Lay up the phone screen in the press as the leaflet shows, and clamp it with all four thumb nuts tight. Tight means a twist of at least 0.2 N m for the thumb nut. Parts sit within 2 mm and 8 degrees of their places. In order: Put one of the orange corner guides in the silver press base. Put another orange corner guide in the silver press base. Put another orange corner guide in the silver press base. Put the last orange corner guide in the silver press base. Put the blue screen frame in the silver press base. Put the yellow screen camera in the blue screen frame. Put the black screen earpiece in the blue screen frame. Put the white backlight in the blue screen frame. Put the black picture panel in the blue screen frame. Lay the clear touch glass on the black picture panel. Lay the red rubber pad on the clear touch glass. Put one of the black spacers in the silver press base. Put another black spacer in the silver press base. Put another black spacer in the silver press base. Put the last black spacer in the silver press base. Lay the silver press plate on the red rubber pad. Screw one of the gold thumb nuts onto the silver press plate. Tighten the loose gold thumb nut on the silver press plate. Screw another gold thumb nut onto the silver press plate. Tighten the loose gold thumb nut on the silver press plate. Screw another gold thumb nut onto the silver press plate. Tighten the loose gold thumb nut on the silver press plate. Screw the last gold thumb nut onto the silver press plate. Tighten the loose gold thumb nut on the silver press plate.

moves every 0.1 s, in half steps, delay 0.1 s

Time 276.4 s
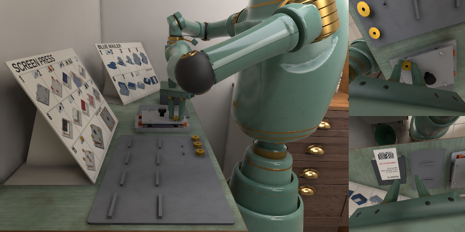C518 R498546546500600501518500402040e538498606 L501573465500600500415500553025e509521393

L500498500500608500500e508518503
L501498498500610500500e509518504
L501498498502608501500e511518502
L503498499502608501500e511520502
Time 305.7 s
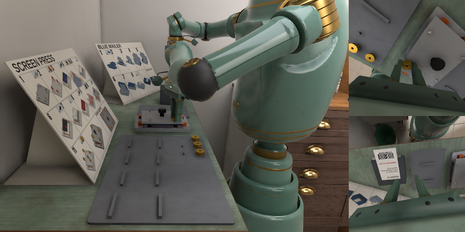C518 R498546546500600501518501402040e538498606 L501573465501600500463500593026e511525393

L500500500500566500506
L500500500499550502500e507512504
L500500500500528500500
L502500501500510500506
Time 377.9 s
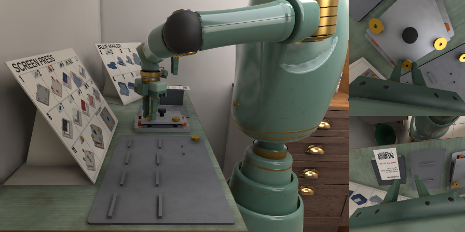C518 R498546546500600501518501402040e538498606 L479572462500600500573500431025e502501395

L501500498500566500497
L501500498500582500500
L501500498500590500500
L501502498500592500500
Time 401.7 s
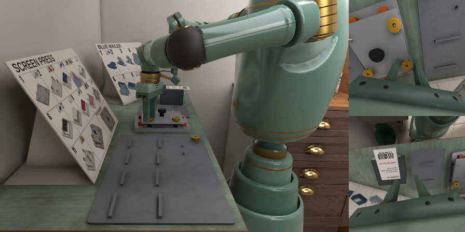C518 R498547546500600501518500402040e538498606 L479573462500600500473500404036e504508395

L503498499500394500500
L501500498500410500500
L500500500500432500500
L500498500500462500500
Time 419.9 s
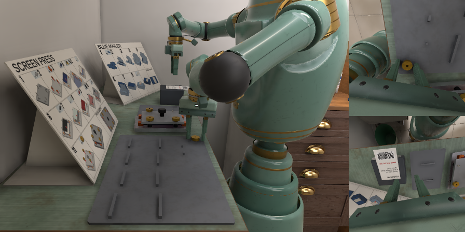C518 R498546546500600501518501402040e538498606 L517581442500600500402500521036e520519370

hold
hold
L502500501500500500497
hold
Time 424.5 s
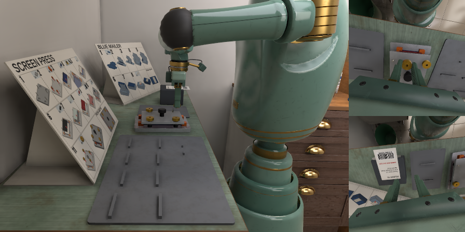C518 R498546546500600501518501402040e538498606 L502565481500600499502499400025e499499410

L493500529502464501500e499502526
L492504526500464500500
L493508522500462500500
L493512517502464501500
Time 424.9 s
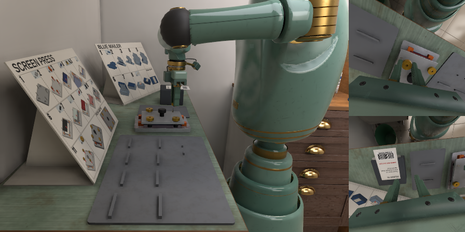C518 R498546546500600501518501402040e538498606 L500566488500600499531499405025e499498417

L494514513502472501500
L496516507500482500500
L498512503500492500500
L502506501
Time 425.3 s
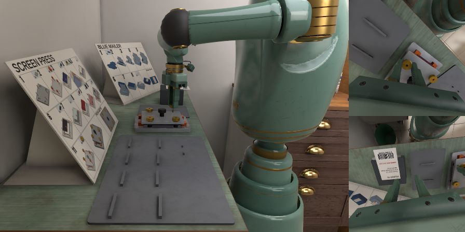C518 R498546546500600501518501402040e538498606 L498569491500600500550499414025e499499420

L503502499
hold
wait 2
L500500500
L500502500
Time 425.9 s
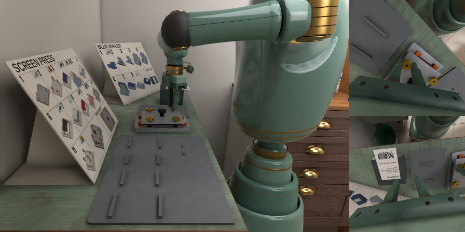C518 R498546546500600501518500402040e538498606 L499570491500600500551500414025e500500420

L502504501
L503504499
L501504498
L499506497
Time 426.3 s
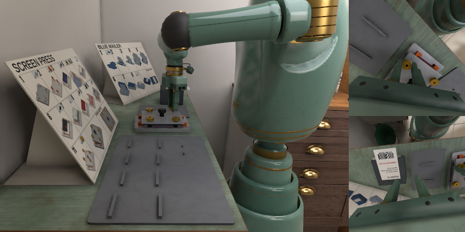C518 R498546546500600501518500402040e538498606 L499571491500600500551500414025e500500420

hold
L501502498
hold
hold
L500502500500520500500
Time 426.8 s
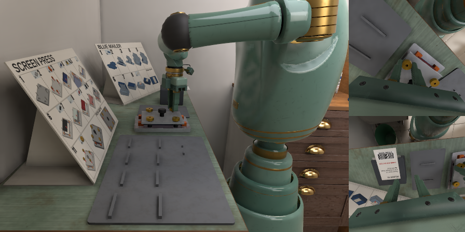C518 R498546546500600501518500402040e538498606 L499572491500600500551500414025e500501420

L500502500500544500500
L500502500500568500500
L501502498500584500500
L501500498500592500500e505528496
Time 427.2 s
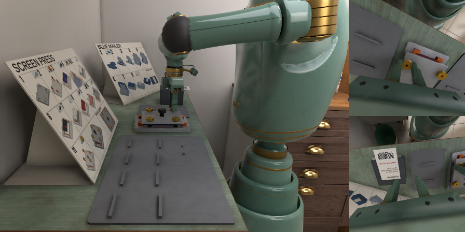C518 R498546546500600501518500402040e538498606 L499572491500600500515500401025e500502420

L501500498500592500500
L500500500500592500500
L500500500500592500500
L500500500500590500500
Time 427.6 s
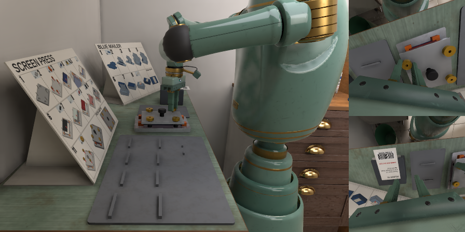C518 R498546546500600501518500402040e538498606 L499572491500600500448500414025e501507419

L501500498500592500500
L501500498502592501500
L501500498500592500500e507524497
L501500498500592500500e507524500
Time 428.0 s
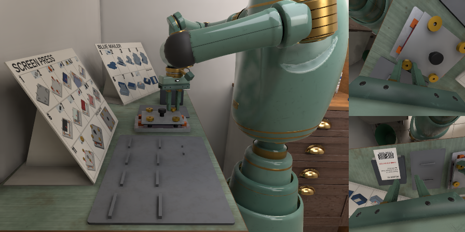C518 R498546546500600501518500402040e538498606 L499572491500600500406500467025e502511419

L501500498500592500500e507520500
L500500500500590500500e506518502
L500500500500592500500e508518503
L502500501500592500500e508518503
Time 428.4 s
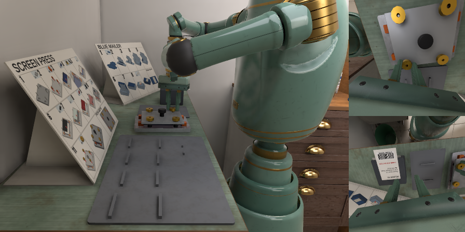C518 R498546546500600501518500402040e538498606 L499572491500600500406500535025e503516418

L502498501500590500500e508516503
L502498501500592500500e506518502
L500498500500592500500
L500500500500592500500
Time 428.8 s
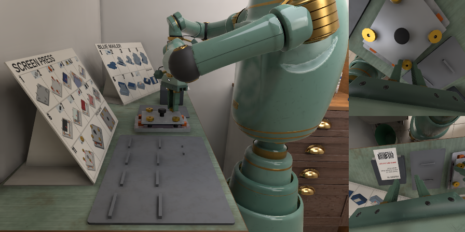C518 R498547546500600501518500402040e538498606 L498572491500600500451500587025e505520419

L500500500500592500500
L500500500500590500500
L500500500502590501500e511520502
L500500500502592501500e512522503
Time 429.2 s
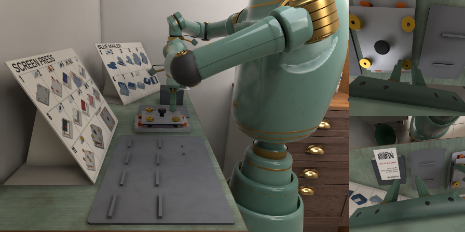C518 R498546546500600501518501402040e538498606 L498572491500600500517500598025e506522419

L502500501500590500500e511520502
L502500501500590500500e509518504
L502500501500592500500e511518502
L502500501500592500500
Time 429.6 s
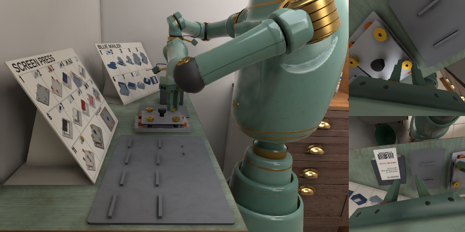C518 R498546546500600501518500402040e538498606 L498572491500600500576500565025e509527420

L502500501501590498500
L500500500501592498500
L500500500500588500500
L500500500500574500500e512518503
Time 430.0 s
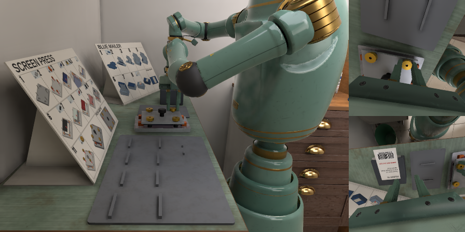C518 R498546546500600501518500402040e538498606 L498572491500600500600500501025e510530421

L500500500500556500500
L500500500500530500500
hold
hold
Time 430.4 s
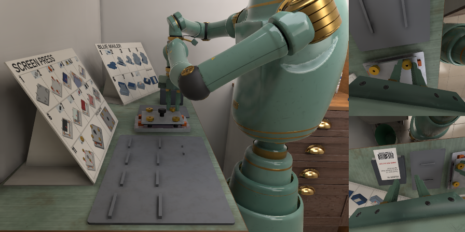C518 R498546546500600501518501402040e538498606 L499572491500600499594500467025e512532422

L500500500500500500511
hold
hold
hold
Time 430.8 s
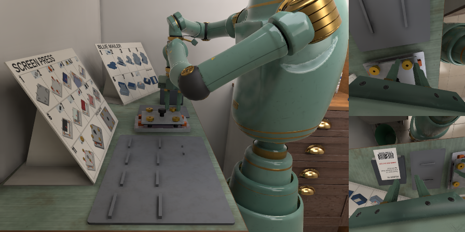C518 R498546546500600501518500402040e538498606 L498572491500600499594499467036e512532422

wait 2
L501500498500496500500
L501500498500474500500
L500498500502448501500
L500498500500424500500
L500498500500406500500e491486496
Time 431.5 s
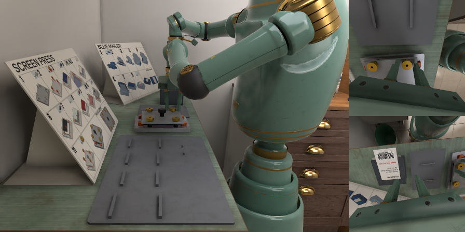C518 R498546546500600501518500402040e538498606 L498572491500600500599500487036e511531421

L502500501500398500500e492488497
L502500501500398500500e491484496
L501498498500398500500e489482495
L501498498500400500500e491482496
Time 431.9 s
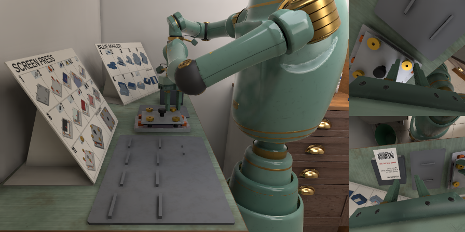C518 R498546546500600501518501402040e538498606 L498572491500600500582500557036e509528420

L500498500500398500500e491482496
L500498500500398500500e489482498
L500498500500398500500e489482498
L500498500500398500500
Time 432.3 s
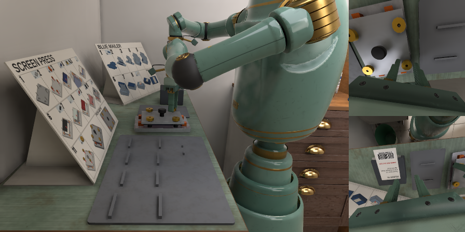C518 R498547546500600501518500402040e538498606 L498572491500600500519500598036e507524419

L501498498500398500500
L504500498500398500500
L503500499500398500500
L500500500500398500500e494486501
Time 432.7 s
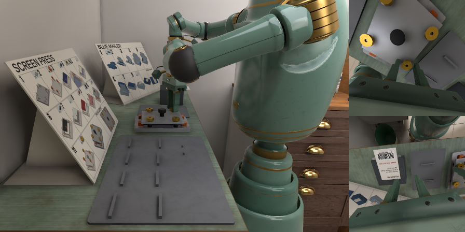C518 R498546546500600501518501402040e538498606 L499572491500600500445500584036e505519418

L500500500500398500500e496488499
L500498500500398500500e493484500
L500500500501398498500e493480500
L500500500501398498500e494480501
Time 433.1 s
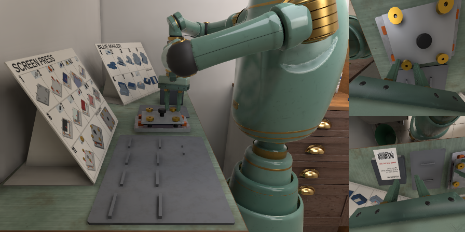C518 R498546546500600501518500402040e538498606 L498572491499600500402499521036e503516419

L500500500500398500500e494480501
L503500499500398500500e493482503
L501498498500400500500e494480501
L500498500500398500500e494480501
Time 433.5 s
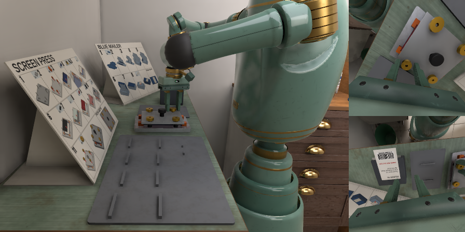C518 R498547546500600501518500402040e538498606 L498573491500600500415500447036e502511419

L501498498500398500500
L503500499500398500500
L501500498500398500500
L501498498500400500500
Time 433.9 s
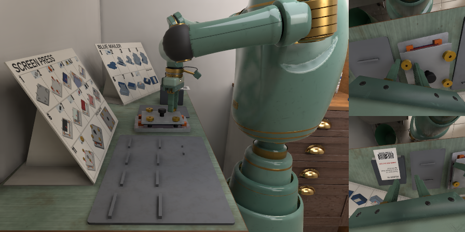C518 R498546546500600501518501402040e538498606 L499573491500600499477499403036e501506419

L503498499501416498500
L502498501501436498500e499492502
L500498500500464500500
hold
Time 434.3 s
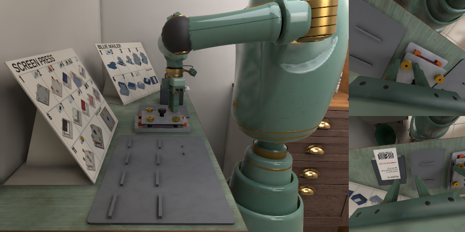C518 R498546546500600501518501402040e538498606 L499573491501600500539499408036e500502420

hold
L502498501500500500497
hold
L500500500500500500497
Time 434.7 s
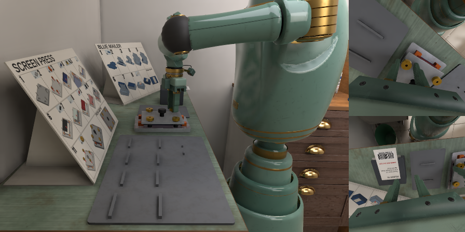C518 R498546546500600501518500402040e538498606 L499572491500600500544499410033e500502420

hold
L501500498500500500497
hold
L500498500500500500497
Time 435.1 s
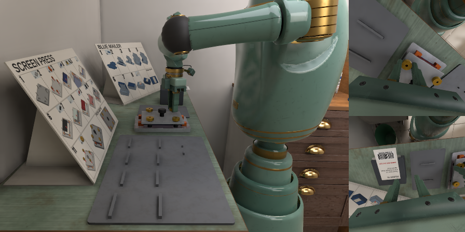C518 R498546546500600501518500402040e538498606 L499573491500600500544499410027e500502420

hold
L501498498502500501497
hold
hold
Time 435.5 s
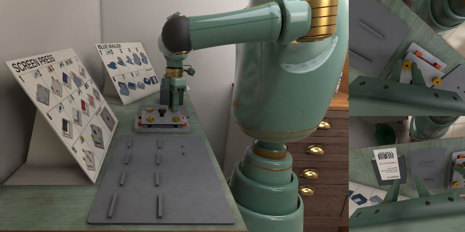C518 R498546546500600501518500402040e538498606 L499573491500600500544500410025e500502420

hold
L503498499500524500500
L503498499500550500500
L503498499500576500500
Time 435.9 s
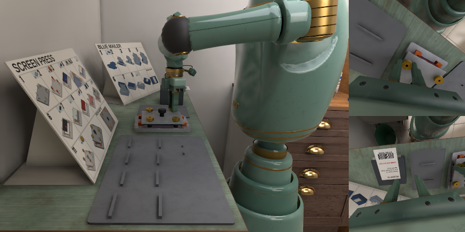C518 R498547546500600501518500402040e538498606 L499573491500600500532500405025e500503420

L503498499500594500500
L501498498500602500500e505526496
L501498498500604500500e507526497
L500498500500604500500e506522499
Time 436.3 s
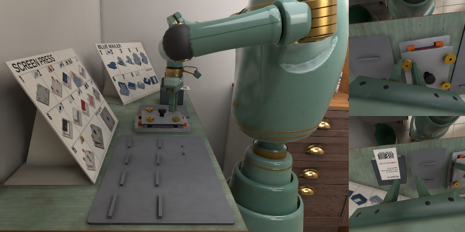C518 R498547546500600501518500402040e538498606 L499573491500600500464500407025e501507419

L500498500500602500500e506520499
L500498500500602500500e506520499
L500498500500604500500e506520499
L500498500500604500500e507520497
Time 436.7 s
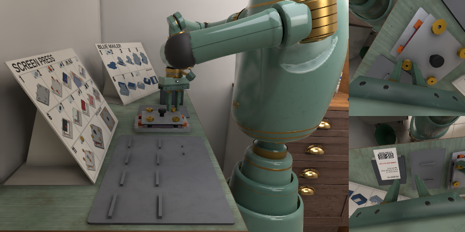C518 R498546546500600501518500402040e538498606 L499573491500600500409500459025e502512419

L501498498502602501500e507520497
L501498498502602501500e507520497
L499498497500602500500e507518500
L498498499500602500500e508518503
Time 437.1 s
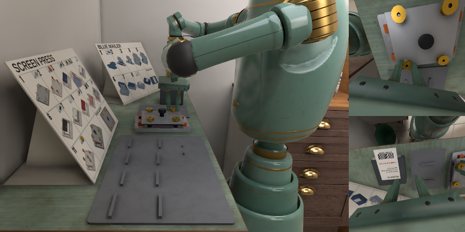C518 R498547546500600501518500402040e538498606 L499573491500600500406500535025e504516418

L498498499499602502500e508518503
L498498499499604502500
L500498500500604500500
L498496499502602501500
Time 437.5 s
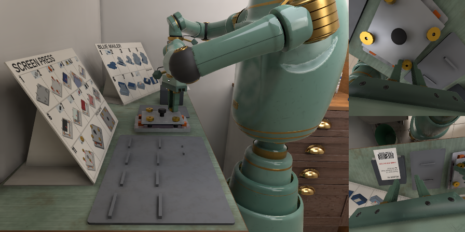C518 R498546546500600501518500402040e538498606 L499573491500600500459500591025e505520419

L497496501502602501500
L497496501500602500500e509520504
L498496499500602500500e512522503
L498496499502602501500
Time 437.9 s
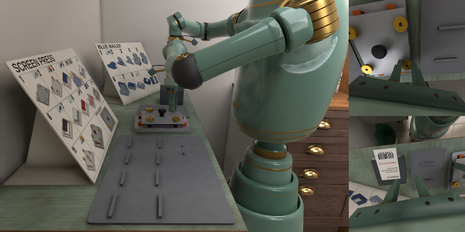C518 R498547546500600501518500402040e538498606 L498573491501600500534500594025e507524419

L500498500502604501500
L501498498502604501500
L501498498502604501500
L501498498500602500500e512520503
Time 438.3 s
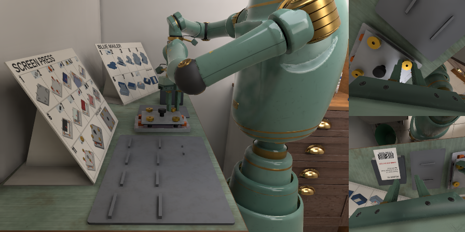C518 R498547546500600501518500402040e538498606 L498573491501600500591499542025e509528420

L501498498500600500500e514522507
L501498498500584500500
L501498498500562500500
L501498498500534500500
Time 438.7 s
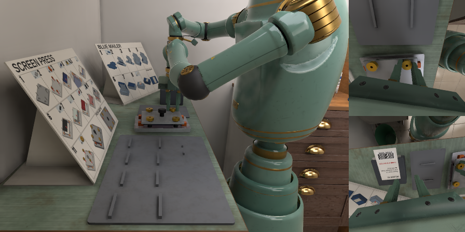C518 R498546546500600501518500402040e538498606 L498573491500600500597499476025e512532421

hold
hold
L501498498500500500511
hold
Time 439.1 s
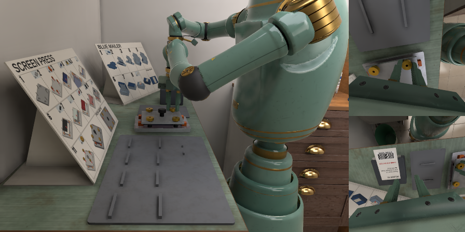C518 R498547546500600501518500402040e538498606 L498573491500600500594499467026e512532421

L503498499500498500500
hold
hold
hold
L500502500500496500500
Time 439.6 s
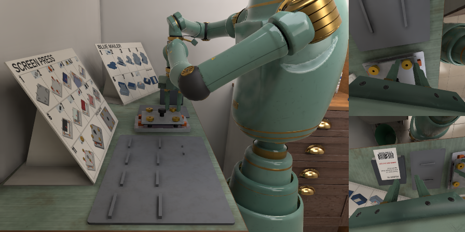C518 R498547546500600501518500402040e538498606 L499572491500600500595500467036e512532421

L500502500500474500500
L502500501500448500500
L500498500500424500500
L500498500500406500500e493490496
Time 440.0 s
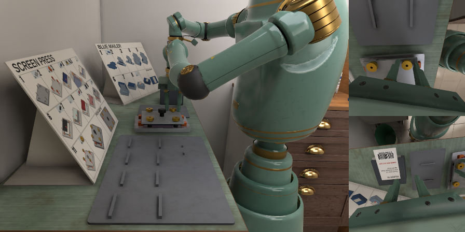C518 R498546546500600501518500402040e538498606 L499573491500600500599500487036e512531421

L501500498500400500500
L503498499500398500500
L500496500500398500500
L500498500500398500500
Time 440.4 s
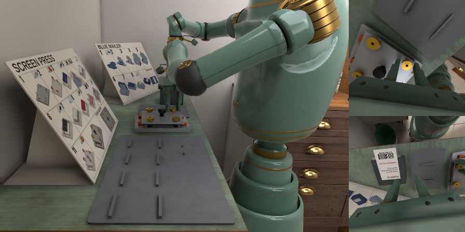C518 R498546546500600501518500402040e538498606 L499573491501600500582500557036e509528420

L500498500500398500500e491486499
L499498502500398500500e493488500
L500500500500398500500e493484500
L501500498500398500500e491482499
